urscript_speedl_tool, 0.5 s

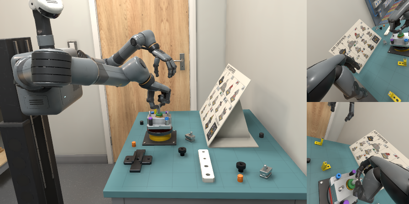R 10 327 1017, 5 100 6, 82 -7 57, 1, tips 17 32 107, 25 54 109, 6 45 63, -14 43 56. L 41 245 1339, 0 100 0, -86 0 50, 60, tips 17 -8 124, 27 -84 125, 6 -85 125, -16 -85 121. Base. Camera 467, -2 28 96, 100 6 0

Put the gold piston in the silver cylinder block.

speedl(in_tool([-0.001, -0.001, 0.022, 0.00, 0.00, 0.00]), a=5) # right
rq_move(255) # right
set_thumb([0.001, 0.002, -0.002]) # right
set_index([0.000, 0.000, 0.000]) # right
set_middle([0.000, 0.000, 0.000]) # right
set_ring([0.000, 0.000, 0.000]) # right
speedl(in_tool([0.000, 0.000, 0.000, 0.00, 0.00, 0.00]), a=5) # left
rq_move(98) # left
set_thumb([0.000, 0.000, 0.000]) # left
set_index([0.000, 0.000, 0.000]) # left
set_middle([0.000, 0.000, 0.000]) # left
set_ring([0.000, 0.000, 0.000]) # left
set_base([0.000, 0.000, 0.000])
